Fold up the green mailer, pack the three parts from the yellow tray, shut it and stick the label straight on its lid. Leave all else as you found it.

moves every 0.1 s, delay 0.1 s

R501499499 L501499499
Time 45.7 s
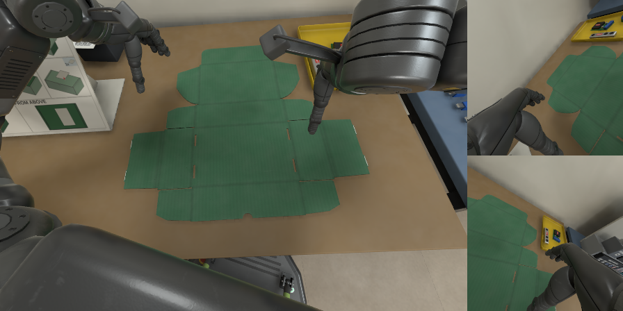C564 R536580314500600500530500595096t515488623i521606624m504606625r487607622l472604602e606532270 L451581343500600500470500405096t515512623i521394624m504394625r487393622l472396602e381569289 E518555

E490490
E468468
E443443
E432431
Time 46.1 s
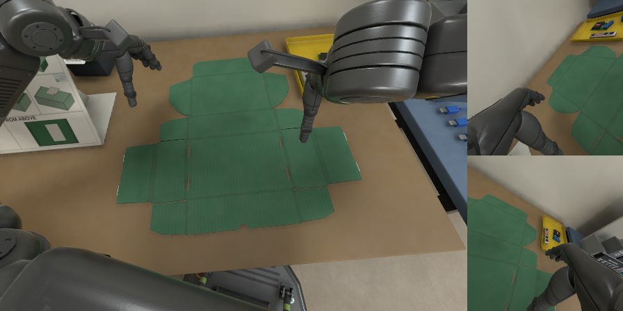C562 R533581315500600500526500596096t515488623i521606624m504606625r487607622l472604602e604532273 L447581340500600500474500403096t515512623i521394624m504394625r487393622l472396602e379570283 E515552

E443441
hold
hold
hold
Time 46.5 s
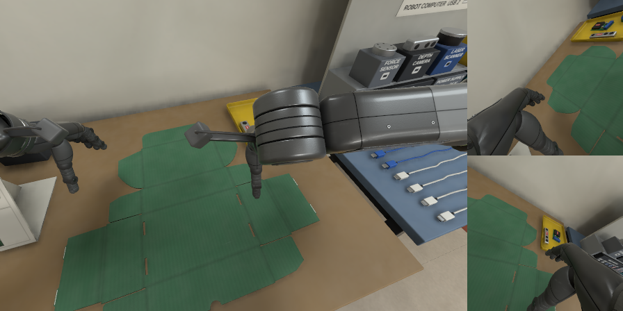C548 R512585316500600500503500600096t515488623i521606624m504606625r487607622l472604602e591537293 L422586320500600500498500400096t515512623i521394624m504394625r487393622l472396602e370575249 E501538

hold
hold
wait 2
B497500502
B489499507
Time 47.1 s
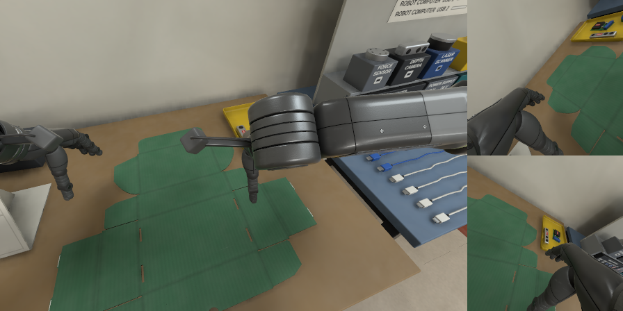C547 R510586316500600500501500600096t515488623i521606624m504606625r487607622l472604602e589538295 L420587319500600500499500400096t515512623i521394624m504394625r487393622l472396602e369575247 E500537

B478497515
B466495522
R501497495 L501496495 B456493529
B448492534
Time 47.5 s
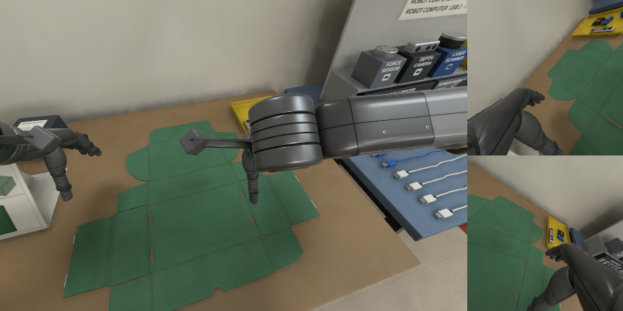C547 R510586315500600500501500600096t515488623i521606624m504606625r487607622l472604602e590537295 L420587318500600500499500400096t515512623i521394624m504394625r487393622l472396602e369575249 E500537

B442491539
B437490541
B435490543
B436490542
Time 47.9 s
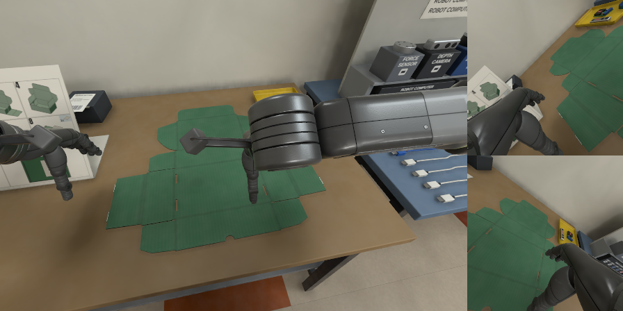C547 R510586316500600500501500600096t515488623i521606624m504606625r487607622l472604602e590537294 L420587318500600500499500400096t515512623i521394624m504394625r487393622l472396602e369575246 E500537

B439490540
B444491537
B451492533
B460494527
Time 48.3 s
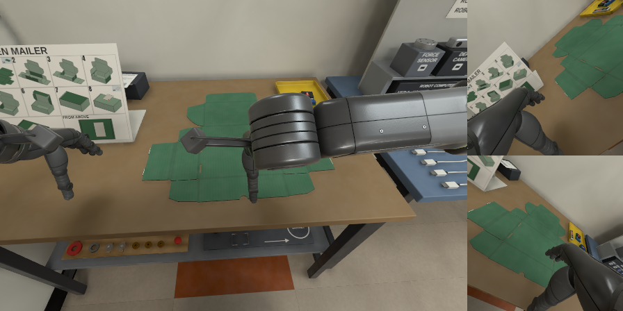C547 R510586317500600500501500600096t515488623i521606624m504606625r487607622l472604602e590538297 L420586319500600500499500400096t515512623i521394624m504394625r487393622l472396602e370575252 E500537

B470496520
B482498512
hold
hold
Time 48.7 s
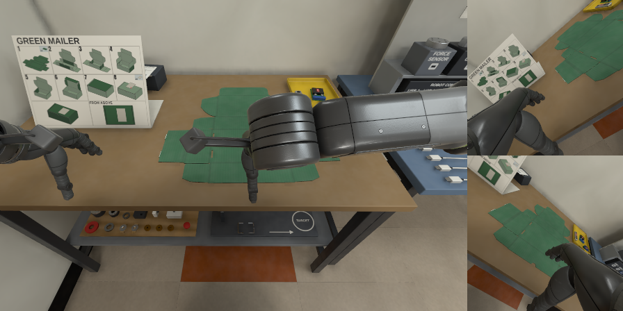C547 R510586317500600500501500600096t515488623i521606624m504606625r487607622l472604602e589538296 L420586320500600500499500400096t515512623i521394624m504394625r487393622l472396602e369575249 E500537

hold
hold
hold
hold
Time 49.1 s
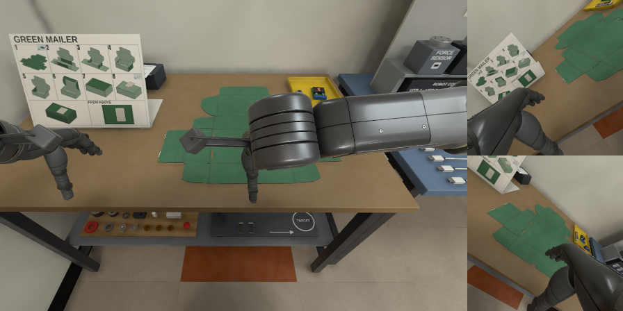C547 R510586316500600500501500600096t515488623i521606624m504606625r487607622l472604602e589538294 L420587319500600500499500400096t515512623i521394624m504394625r487393622l472396602e369575247 E500537

hold
hold
hold
hold
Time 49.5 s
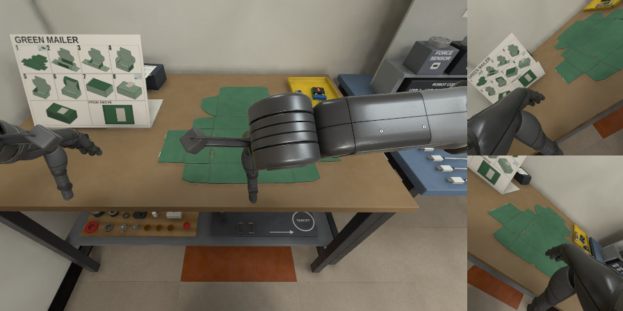C547 R510586316500600500501500600096t515488623i521606624m504606625r487607622l472604602e589538295 L420587319500600500499500400096t515512623i521394624m504394625r487393622l472396602e369575247 E500537

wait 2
L501498502
L500498508501499499500
L499497517501499498500
L498495525502499497500
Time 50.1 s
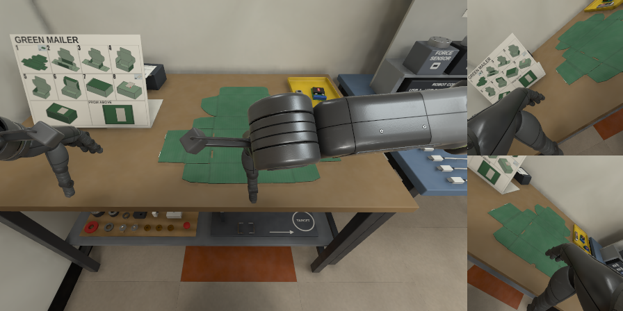C547 R510586316500600500501500600096t515488623i521606624m504606625r487607622l472604602e589538295 L420586320501600500500500400096t515512623i521394624m504394625r487393622l472396602e370576248 E500537

L499494533502499496500e514514524
L501495540502498496500e519516531
L504496545502499496500e524514536
L508496549501500497500e528510539
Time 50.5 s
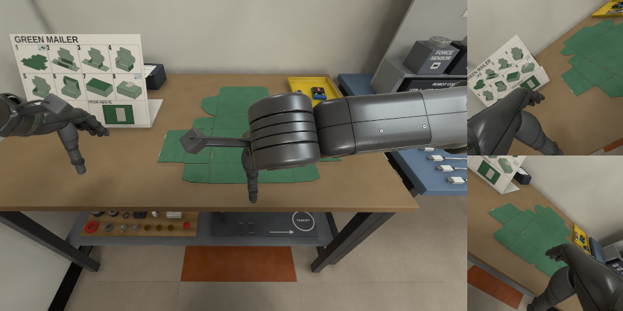C547 R510586316500600500501500600096t515488623i521606624m504606625r487607622l472604602e589538295 L420585334506600502502502400096t515512623i521394624m504394625r487393622l472396602e375580257 E500537

L513497551500500498500e534507543
L519497551499501499500e538503545
L526497550499503501500e541498545
L532496548498504503500e545492544
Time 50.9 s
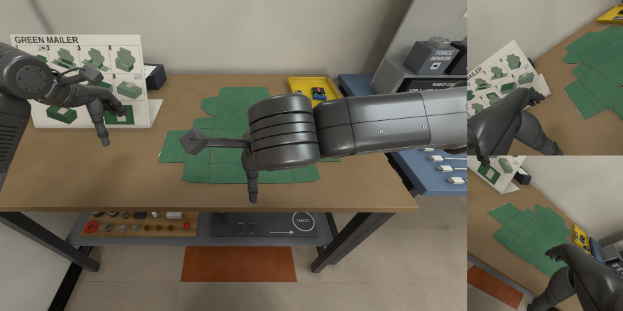C547 R510586316500600500501500600096t515488623i521606624m504606625r487607622l472604602e589538295 L426584357510599500500500400096t515512623i521394624m504394625r487393622l472396602e389583275 E500537

L537495543498505505500e547486541
L540493537497506506500e547482536
L542492531497506508500e547480532
L540491524498506509500e544479526
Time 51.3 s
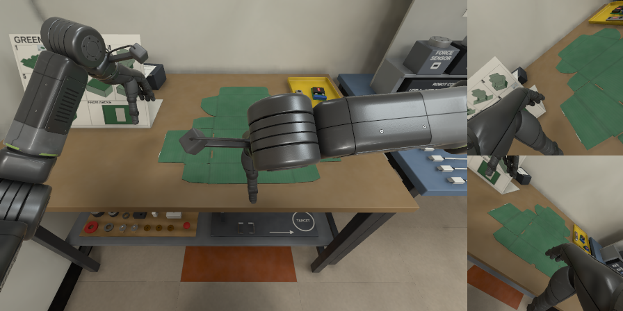C547 R510586316500600500501500600096t515488623i521606624m504606625r487607622l472604602e589537294 L440583374503600495493495400096t515512623i521394624m504394625r487393622l472396602e407578291 E500537

L537491519498506509500e540480520
L531490513499505508500e534481515
L525492509499504507500e528484511
L519492505500503505500
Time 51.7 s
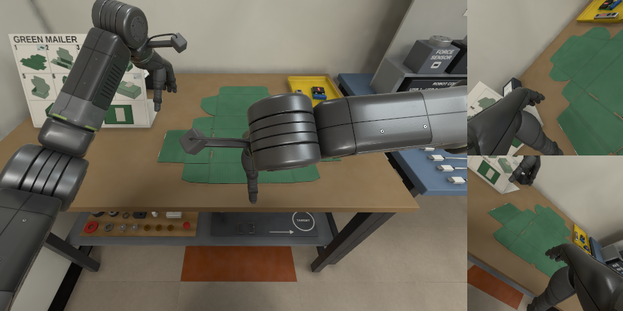C547 R510586316500600500501500600096t515488623i521606624m504606625r487607622l472604602e589537294 L454579381491599492486490401096t515512623i521394624m504394625r487393622l472396602e424569300 E500537

L512495503500502503500
L505497501500501502500
hold
hold
